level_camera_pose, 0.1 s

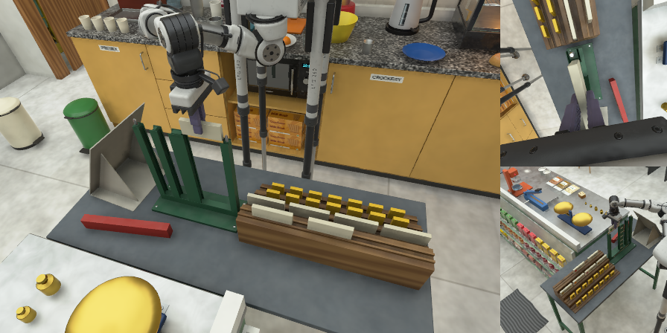R -148 453 592, 0 100 0, -32 0 -95, 11. Base. Camera 803, -4 71 70, 100 6 0
R463613398500600500468500405011 B500500500

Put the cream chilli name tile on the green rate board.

R463615398500600500468500405000
